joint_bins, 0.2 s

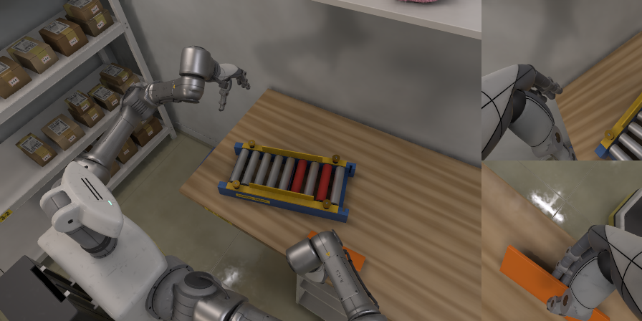R joints 50 98 -68 133 -118 62 53, 448 -410 38, 83 -3 -56, -55 -17 -82, 23, tips 13 18 134, 23 58 135, 5 56 136, -12 53 131. L joints 82 37 -39 111 59 -116 72, 641 67 348, 0 0 -100, -100 0 0, 104, tips 9 10 133, 25 -112 135, 7 -113 135, -11 -113 131. Torso joints 630. Base. Camera 59 -505 1103, 41 43 -80, 59 -80 -12

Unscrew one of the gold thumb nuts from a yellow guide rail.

125 132 128 134 124 126 132 55 128 128 128 128 128 128 128 128 128 128 128 128 128 128 128 128 128 128 128 255 128 128 128 128 128 128 128 128 128 128 128 128 128 128 128 128
